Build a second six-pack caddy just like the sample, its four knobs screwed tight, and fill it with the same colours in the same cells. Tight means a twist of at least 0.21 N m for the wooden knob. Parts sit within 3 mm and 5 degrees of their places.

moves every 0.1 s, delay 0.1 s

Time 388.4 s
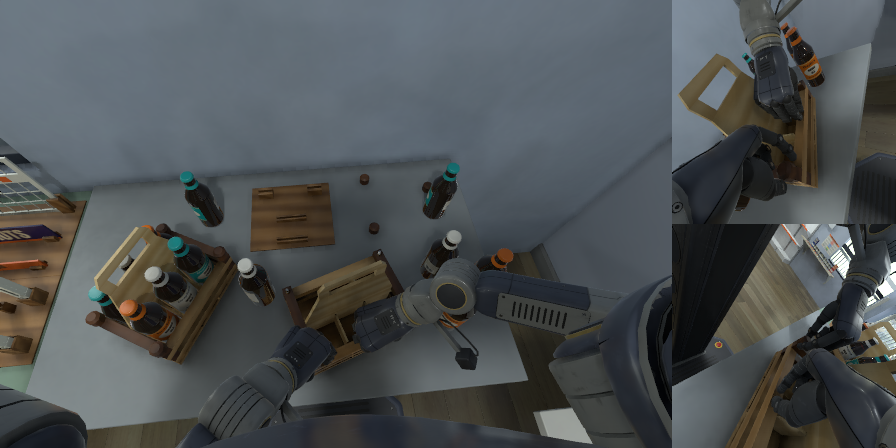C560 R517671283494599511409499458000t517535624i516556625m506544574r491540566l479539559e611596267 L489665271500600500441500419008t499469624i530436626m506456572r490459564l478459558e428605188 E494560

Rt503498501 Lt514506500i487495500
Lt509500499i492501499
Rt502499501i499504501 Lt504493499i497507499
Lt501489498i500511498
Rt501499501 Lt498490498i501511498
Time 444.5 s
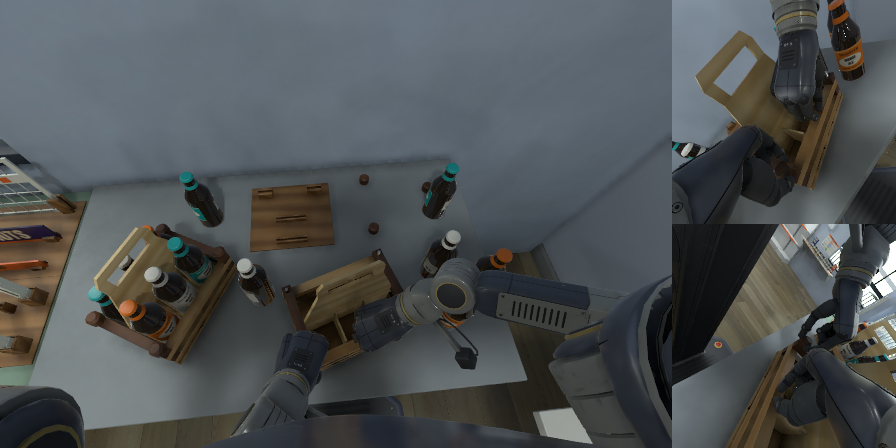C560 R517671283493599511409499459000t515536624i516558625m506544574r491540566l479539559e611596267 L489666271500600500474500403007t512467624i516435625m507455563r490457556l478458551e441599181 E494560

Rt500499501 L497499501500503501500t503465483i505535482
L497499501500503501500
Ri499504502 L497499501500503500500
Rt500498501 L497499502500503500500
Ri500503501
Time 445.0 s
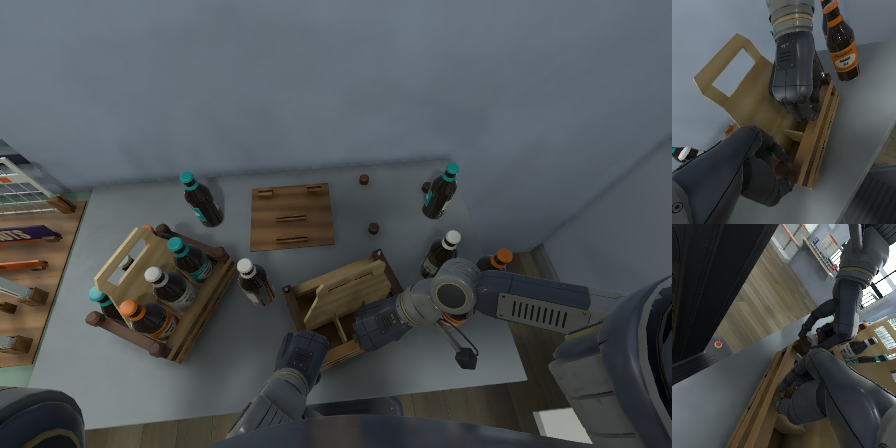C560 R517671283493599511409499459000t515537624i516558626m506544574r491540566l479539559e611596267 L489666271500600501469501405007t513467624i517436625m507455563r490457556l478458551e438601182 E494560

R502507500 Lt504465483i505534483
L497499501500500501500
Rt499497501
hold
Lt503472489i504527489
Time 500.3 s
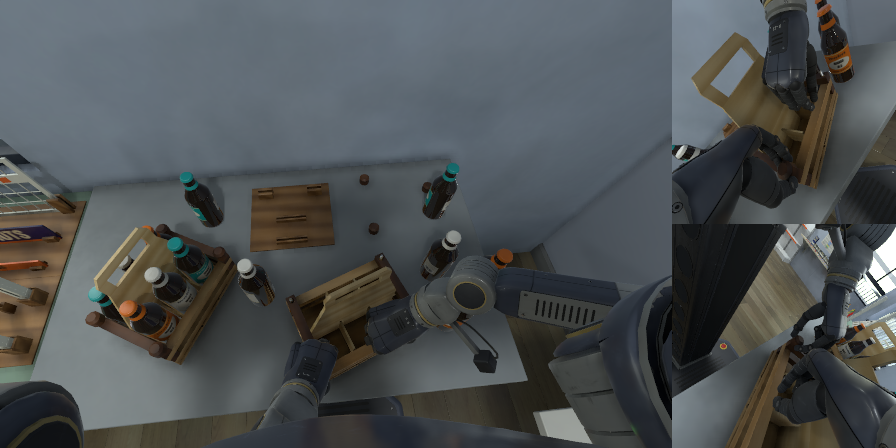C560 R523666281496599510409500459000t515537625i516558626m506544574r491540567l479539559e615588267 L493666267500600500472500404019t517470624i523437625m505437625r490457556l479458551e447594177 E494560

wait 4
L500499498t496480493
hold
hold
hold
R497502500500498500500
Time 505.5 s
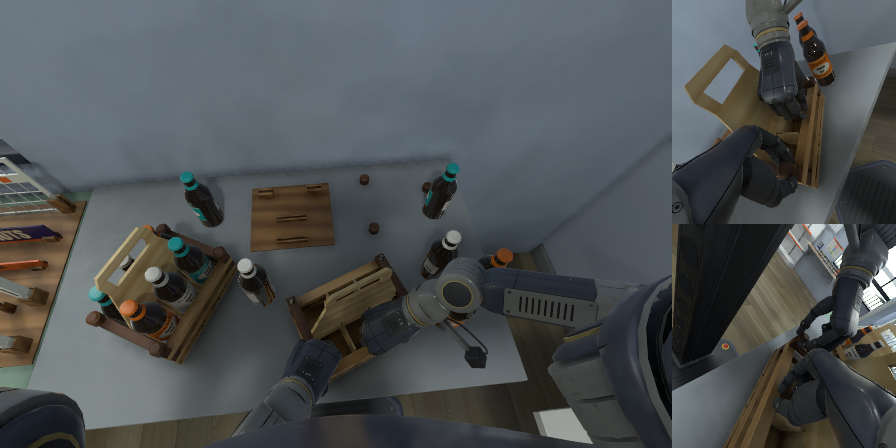C560 R521671282495599509411500455000t515535624i516556625m506544574r491540567l479539559e613591270 L493666267500600500457500410018t516470624i525438625m507437625r490457556l479458551e437600181 E494560

L500499500500503500500
L500499500500503500500
L500499499500504500500
L500499499500504500500
L500499500499503500500
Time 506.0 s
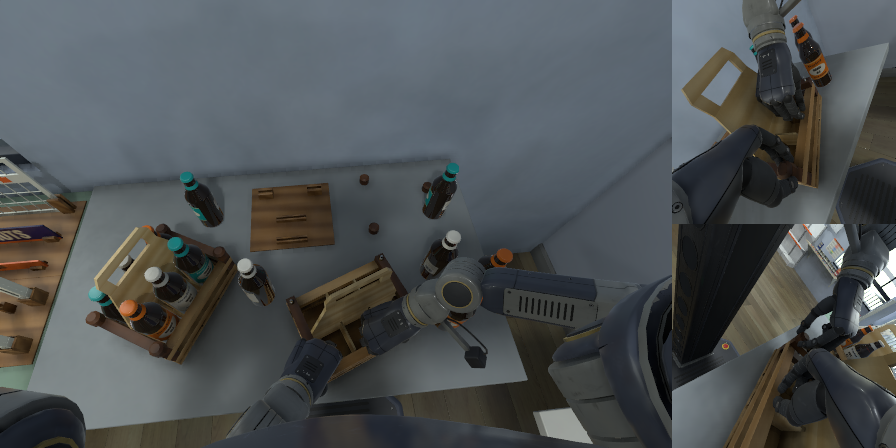C560 R521671282495599509411500455000t515536624i516557625m506544574r491540567l479539559e613591270 L493666267500600500453500412018t516470624i525438625m507437625r490457556l479458551e434601183 E494560

Rt501504500 L500499500499503500500
L500499500500503500500
Ri499506502 L500499499500504500500
Ri499505502 L500500499500505500500
L500500500500507500500
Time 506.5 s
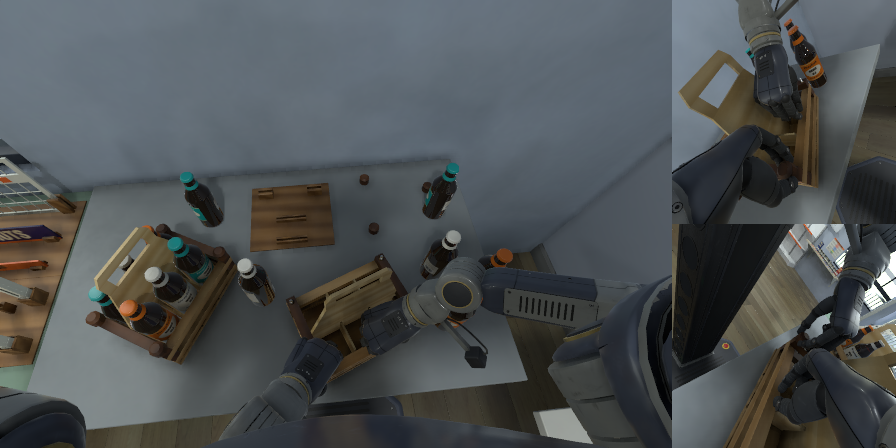C560 R521671282495599509411500455000t515537625i516558625m506544574r491540567l479539559e613591271 L493666267499600500449500414018t517470624i525438625m507437625r490457556l479458551e432602184 E494560

Rt501502499 L500499500500506499500
L499500500500498500500
hold
hold
Rt501501500i499508502
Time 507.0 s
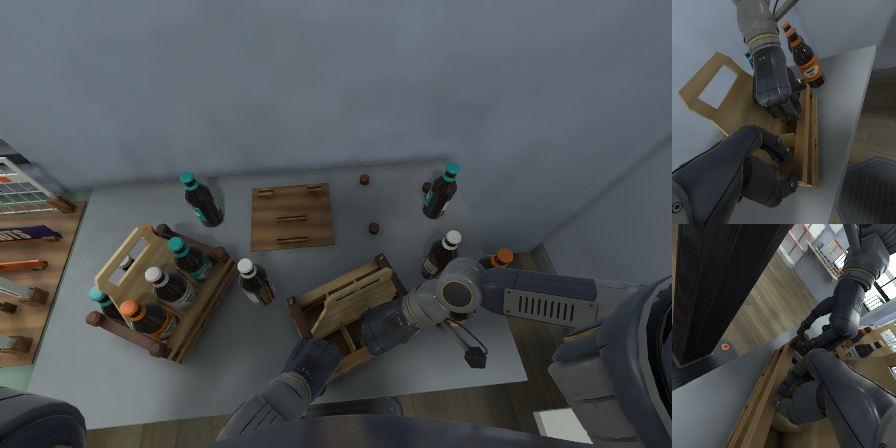C560 R520671282494599509411499455000t515538624i516556625m506544574r491540567l479539559e613592271 L493666267500600500448500415018t517470624i525438625m507437625r490457556l479458551e431603185 E494560

hold
Rt501500500 L499500500500502500500
Ri499509502 L500500500500504500500
Rt501499500 L500500500500507500500
R502509500i498510502 L499500499500508500500
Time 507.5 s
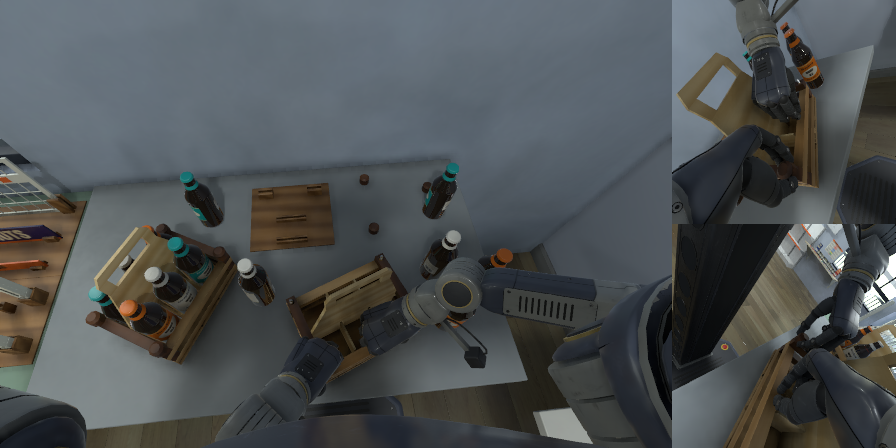C560 R520671282494599509411499455000t515538624i516555625m506544574r491540567l479539559e613592270 L493666267499600500446500416018t517470624i525438625m507437625r490457556l479458551e430603186 E494560

Rt500498501 L499500499500506500500t495467485m499515493
Ri498511502
L500500500500502500500
Rt500497501i498511502
Rt500496501
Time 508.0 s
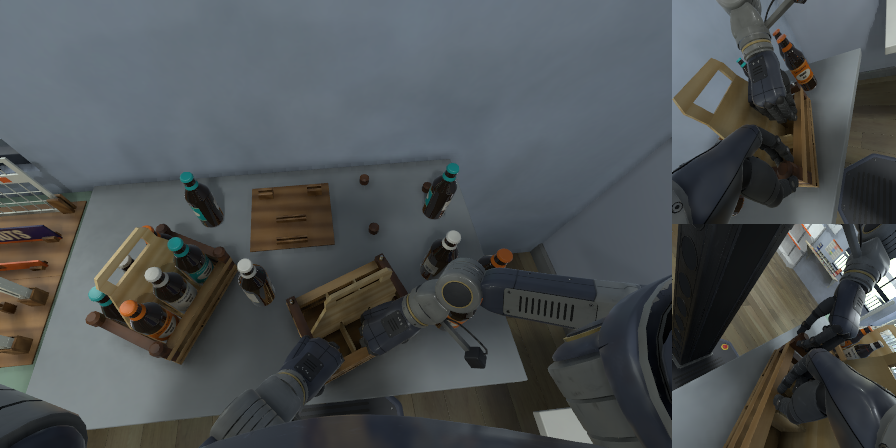C560 R521671282494599509411499455000t515539624i516557625m506544574r491540567l479539559e613591270 L493666267500600500439500420018t518470624i525438626m507437625r490457556l479458551e426605188 E494560

Rt500495501 Lt493467485i496518493
Ri498511503
Rt500494502
hold
Rt500494502
Ri498513503
Rt500493501
Rt500492501 Lt492467485
Ri498514502
Ri498515502
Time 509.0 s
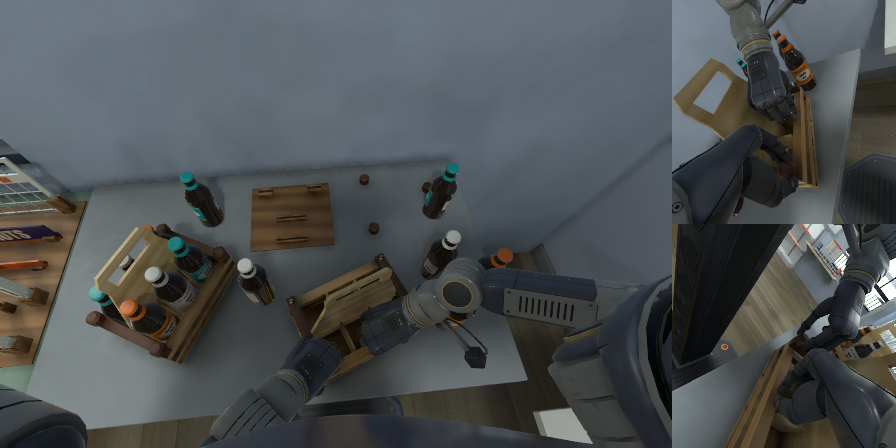C560 R520671282494599509411499455000t515536624i516555626m506544574r491540567l479539559e613591270 L493666267500600500439500421018t517470624i523438626m506437625r490457556l479458551e426605188 E494560

L499501501
hold
Rt500494502i498514503
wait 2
Ri498514503 Lt491467485i498518493
hold
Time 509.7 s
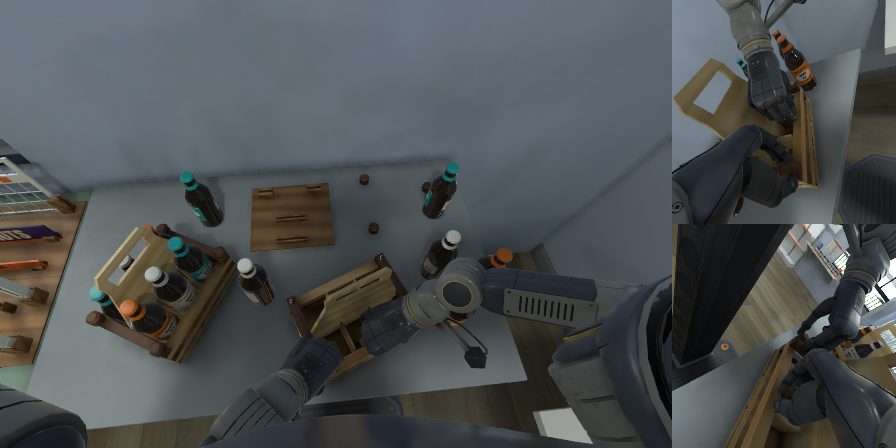C560 R521671282494599509411499455000t515536624i516558625m506544574r491540567l479539559e613591271 L493666267500600500439500420018t517470624i524438626m506437625r490457556l479458551e426605189 E494560

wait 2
Rt501495502
Lt494471488i497514495m499513494
Lt496488496i499506498m500506498
Lt500501500i500499500m500499500
R501509501t501494501 Lt500502500i500498500m500498500
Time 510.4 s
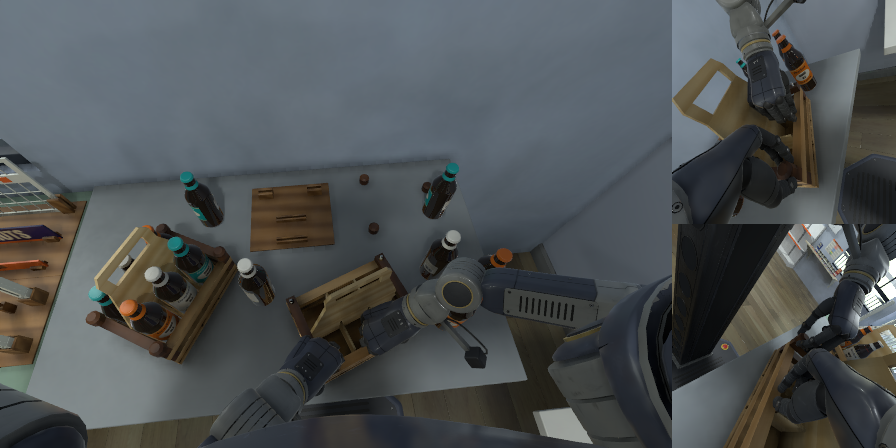C560 R521671282494599509411499455000t515537625i516558626m506544574r491540567l479539559e613591271 L493666267500600500439500421018t516471624i525439625m506437625r490457556l479458551e426605189 E494560

Lt499502500i500497500m500497500
Ri498512502 Lt499503500i500496500m500496500
Lt499509500i500489500m500490500r500502503l500500502
Lt499509500i499491500m500492500r500503504l500501503
L500500500t499505500r500502506l501502506
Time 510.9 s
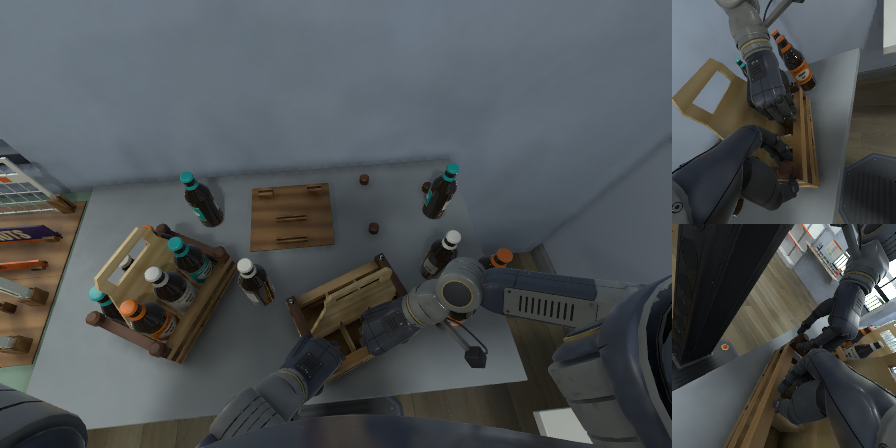C560 R521671282494599509411499455000t515536625i516558626m506544574r491540567l479539559e613591271 L493666267499600500439500421030t516476624i525432626m507431625r490458557l479458551e426605189 E494560

Lr500501505l500501504
Ri498512502 Lt500499500r500501503
Lr500500502l500500502
Rt502495500i499511501 Lr500500503l500501503
hold
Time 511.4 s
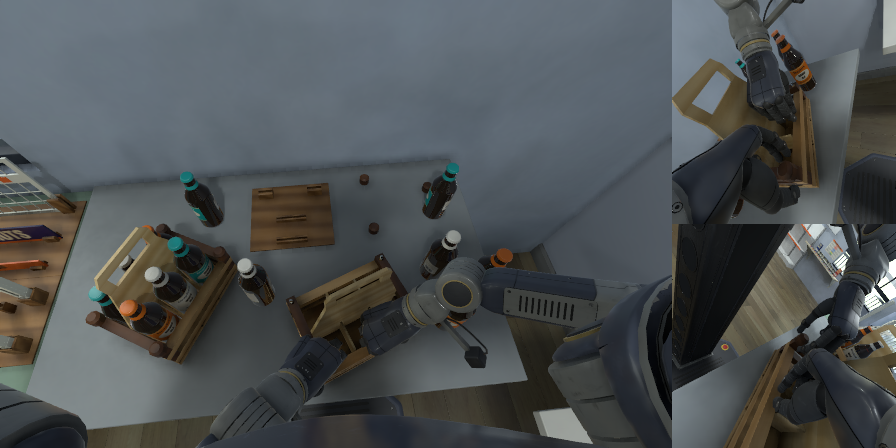C560 R521671282494599509411499455000t515536624i516558626m506544574r491540567l479539559e613591271 L493666267500600500439500421040t515481624i524426625m507426625r490460564l479460558e426605189 E494560

hold
L499489500
L498478500
R502509500t501496502i498509503 L496475500499500500500
L493476502
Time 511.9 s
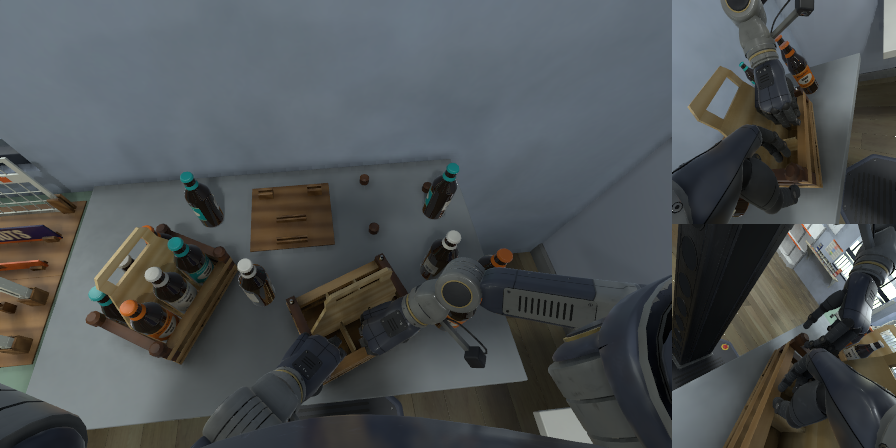C560 R520671282494599509411499455001t515535624i516559625m506544574r491540567l479539559e613592271 L493660267500600500439500421040t515481624i524426625m507426625r490460566l478461559e426605188 E494560

Rt502497502 L488478503500502500500
L484480504500503500500
L481481504500504500500
R502509501t502497501 L480481504500505500500
L478480506499505500500
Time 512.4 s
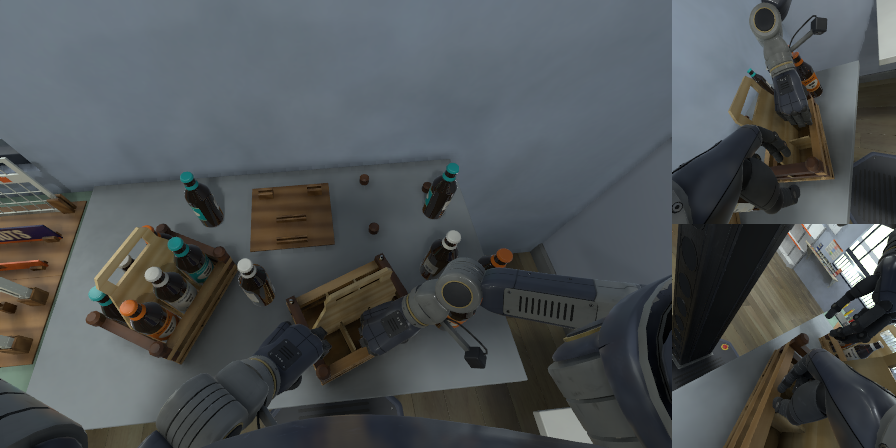C560 R521671282494599509411499455000t515536625i516558626m506544574r491540567l479539559e613591271 L485648269500600500435500424040t515481624i524426625m507426625r490460566l478461559e421603189 E494560

Ri498509502 L478479509499504500500
L481482515500504500500
L483486521500504500500
L486489527500503501500
Ri498509501 L489492533500502501500
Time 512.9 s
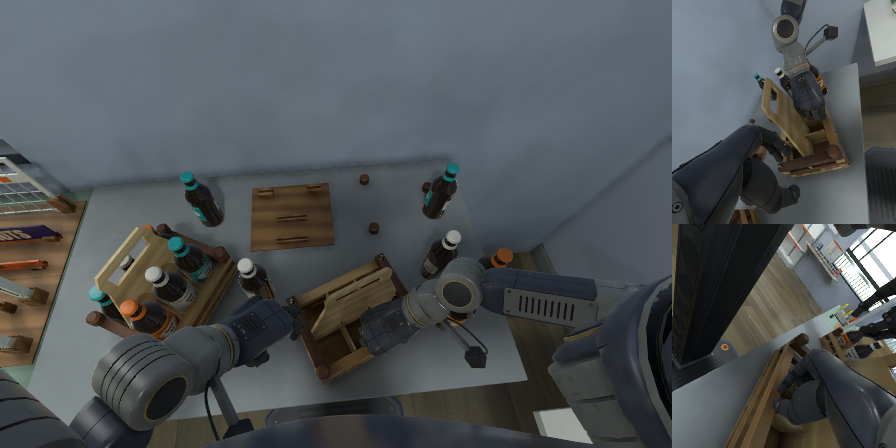C560 R521671282494599509411499455000t515535625i516557626m506544574r491540567l479539559e613591271 L474638278500600500429500430040t515481624i524426625m507426625r490460566l478461559e420611198 E494560

Rt502498500 L489492537500502500500
L488490538500503500500
L488490538500503500500
Rt502498501 L490492537500503500500
L498497536500503500500
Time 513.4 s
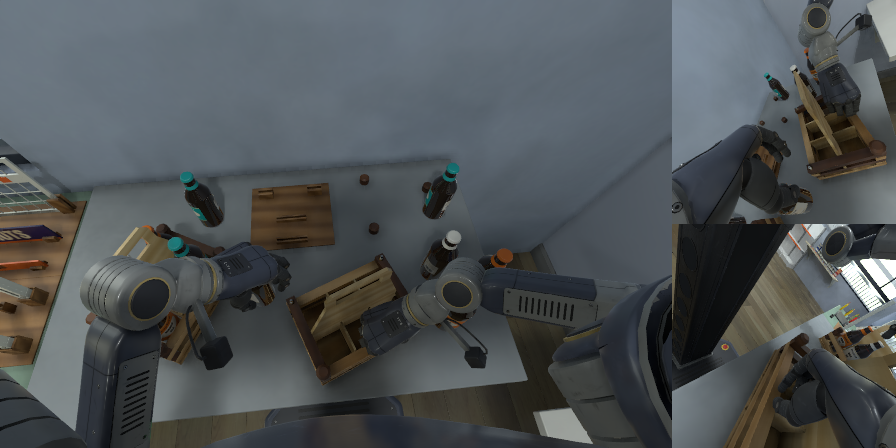C560 R521671281494599509411499455001t515535624i516558625m506544574r491540567l479539559e613591270 L469633297500600500425500433040t515481624i524426625m507426625r490460566l478461559e434626218 E494560

L507502536500504500500
Ri499507502 L514507535500504501500
L520509535500504501500
L523510535500504500500
L524510534501504500500
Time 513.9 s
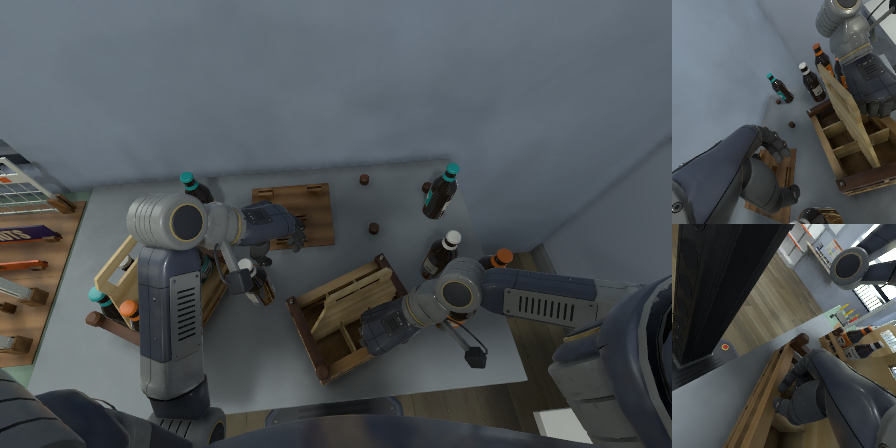C560 R521671281494599509411499455000t515536625i516558626m506544574r491540567l479539559e613591270 L477637318500600499420499440040t515481624i524426625m507426625r490460566l478461559e450630245 E494560

L523510533501504500500
Rt503499500i499506501 L521510532501503500500
L520509531501503500500
L520509530501503500500
Rt502499501 L520509529501503499500
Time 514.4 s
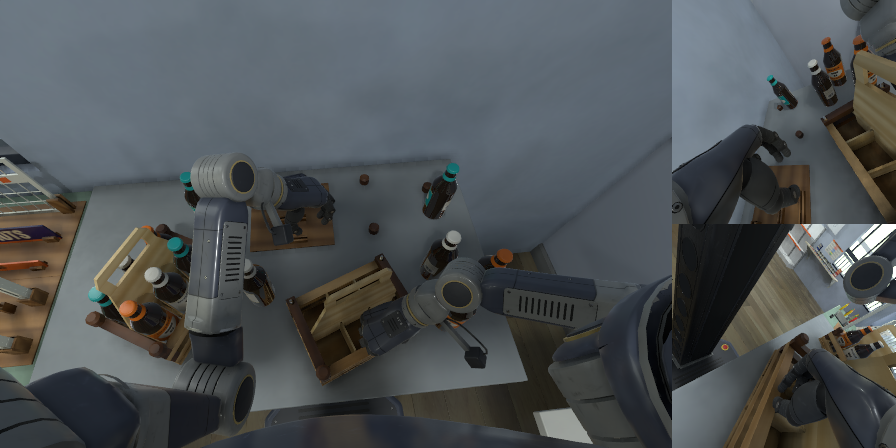C560 R520671281494599509411499455000t515536624i516558625m506544574r491540567l479539559e613591270 L488642334499600499416499445040t515481624i524426625m507426625r490460566l478461559e457628256 E494560

L520510526501503499500
L521511521501503500500e513492515
Ri498505502 L522513517501503500500
Ri499504502 L523516512
Ri499504501 L523518509500502500500
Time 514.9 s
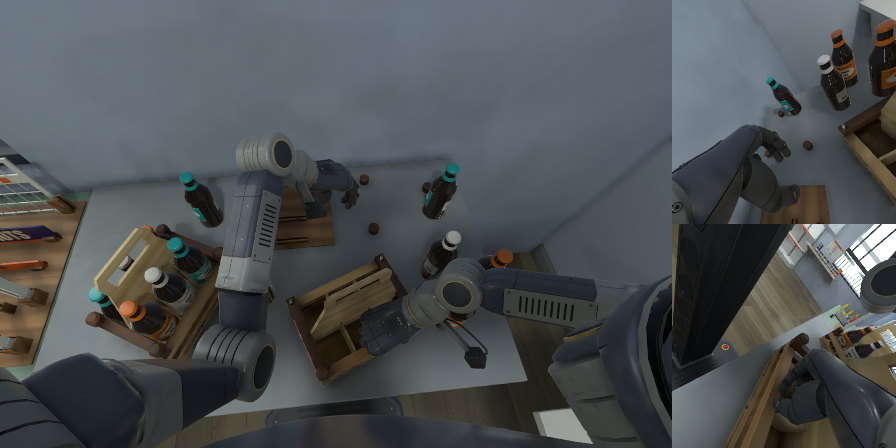C560 R520671281494599509411499455000t515536625i516558626m506544574r491540567l479539559e613591270 L501649347499600499413499451040t515481624i524426625m507426625r490460566l478461559e464623267 E494560

L523517509500502500500
L523516509501502499500
L522515508501502499500
Ri499504501 L521514507
L520514508501501500500
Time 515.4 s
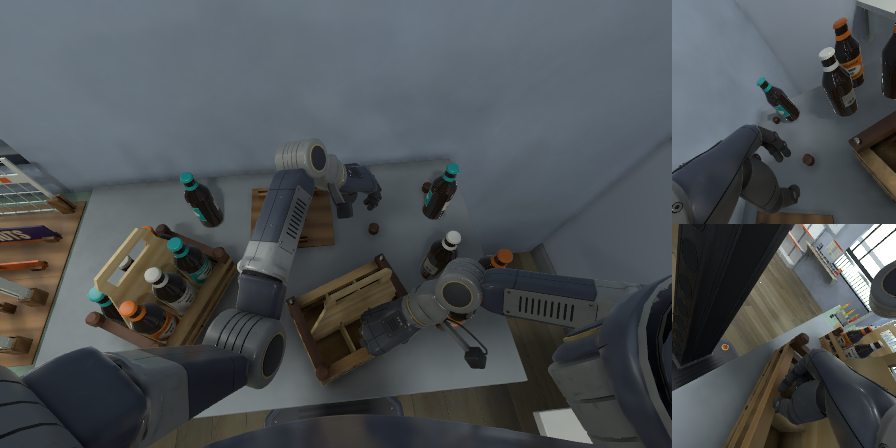C560 R520671281495599509411499455000t515536625i516559626m506544574r491540567l479539559e613591270 L513657352500600499411499454040t515481624i524426625m507426625r490460566l478461559e467621271 E494560

Ri499503501 L520514508501502500500
L520513508500502500500
L518512507
L510507504501501499500
hold
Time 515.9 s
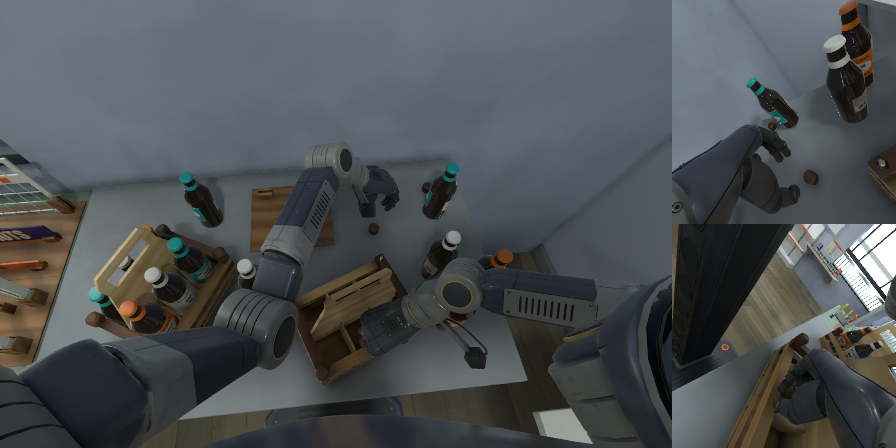C560 R520671281494599509411499455000t515536625i516558626m506544574r491540567l479539559e613591270 L524665356499600499410499457040t515481624i524426625m507426625r490460566l478461559e471616276 E494560

Rt502499500i499503500 L499499500
hold
hold
Ri499502501 Lt500503501i499495501m499504498
L499500499t500512502i497485502m498517488
Lt500523500i496478500m499529468
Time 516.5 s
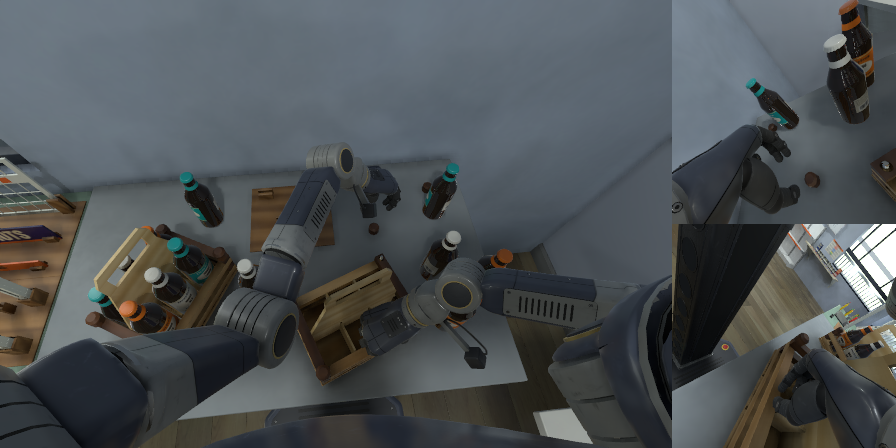C560 R520671281494599509411499455000t515536624i516558626m506544574r491540567l479539559e613591270 L524665356500600500410500457042t515483625i524423626m506428624r490460566l478461559e471616276 E494560

Ri499502500 Lt500526498i495475497m500524459
Lt500519497i494483497m501512465
Rt502500500 Lm501502481
Rt503500500 Li497498499m501500492
hold
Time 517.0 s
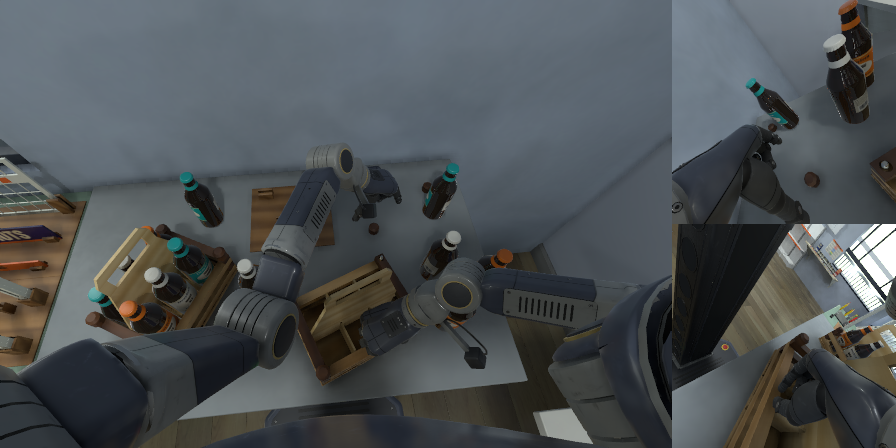C560 R520671281495599509411499455000t515536624i516559625m506544574r491540567l479539559e613592270 L524665356500600500410500457071t515511623i516396624m506456576r490460566l478461559e471616276 E494560

Ri500500501 Lt500497501i499504501
L499506499t500489501i500512501
L500512499i500512500
Rt502501500 L500517499t500488500i500509499
Rt502502500 L500519499t500489500i500509500
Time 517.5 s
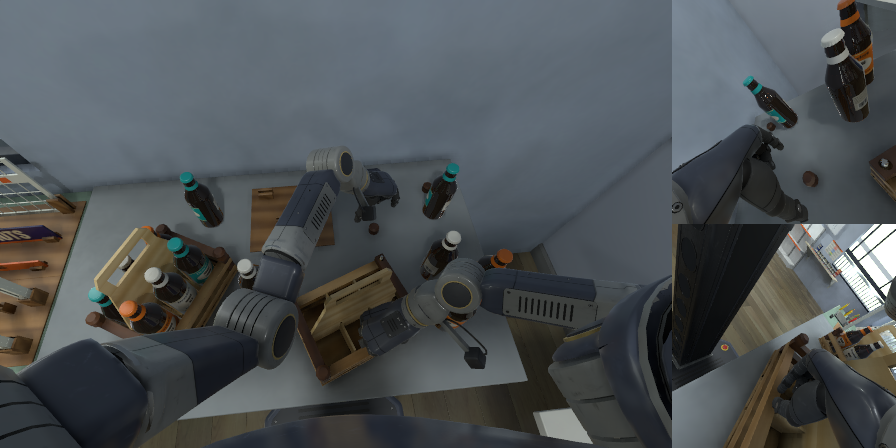C560 R520671281494599509411499455000t515535624i516557626m506544574r491540567l479539559e613592270 L524668356500600500410500457054t515501624i515410626m506456574r490460566l478461559e471616276 E494560

L500520498t500488500i500513500
L500519499t500488500i500512500
Rt502502500 L499517499t500489500i500505500
L499514500t500501500i500501500
L499508499t500498500i500506500m500500499r500500499
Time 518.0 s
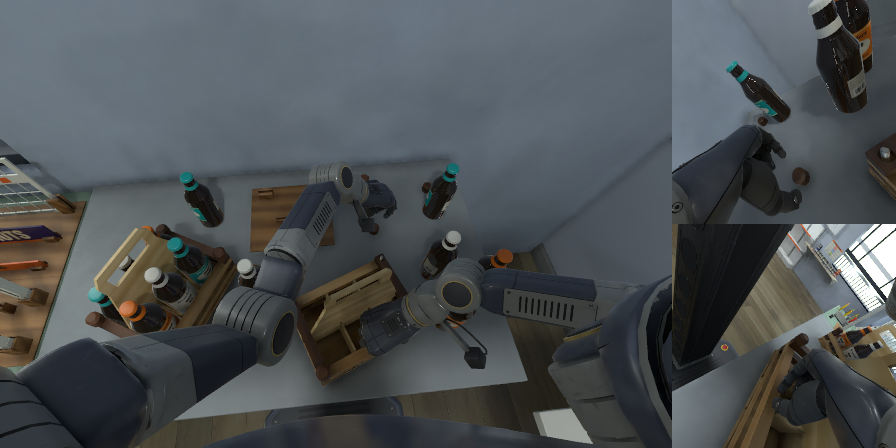C560 R520671281494599509411499455000t515536625i516557626m506544574r491540567l479539559e613592270 L524679356500600500410500457030t515484625i515423626m506456574r490460566l478461559e471616277 E494560

Li500503500m500501500r500499500
Ri499501500 Lt500496500
Lt500498500i500501500
Rt502502500 Lt500493499i500507499m500500499r500500499l501500499
L500500500t500498500i500499500m500499500r500501500l501500500
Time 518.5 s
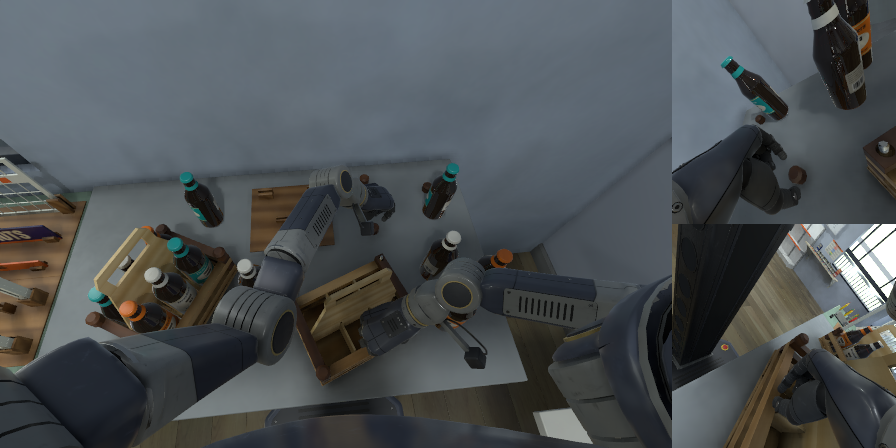C560 R520671281494599509411499455000t515536625i516558626m506544574r491540567l479539559e613592270 L524680356500600500410500457026t515483625i515427626m507457574r490459566l478461559e471616277 E494560

Ri500501500 L500501500t500499500i500498500
Ri500501499 L499503501l500500501
L499505501
L499505501
Rt501500500i500499500 L499505501
